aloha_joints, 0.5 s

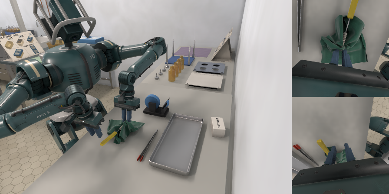R joints 77 54 -70 120 98 -90 -40, 377 -162 954, -7 25 -97, -97 -26 0, 27. L joints 104 23 -106 111 -84 64 12, 391 -2 923, 6 -21 -98, -96 -26 0, 11. Torso joints 356. Base. Camera 933 -485 1440, -57 67 -48, 77 63 -5
[1.807, 0.398, -1.841, 1.937, -1.470, 1.115, 0.202, 0.10, 1.346, 0.943, -1.223, 2.088, 1.705, -1.579, -0.696, 0.24, 0.356, 0.000, 0.000, 0.000]

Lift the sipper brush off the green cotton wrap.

[1.808, 0.398, -1.841, 1.938, -1.471, 1.115, 0.204, 0.07, 1.319, 0.921, -1.192, 1.969, 1.763, -1.541, -0.796, 0.29, 0.356, 0.000, 0.000, 0.000]
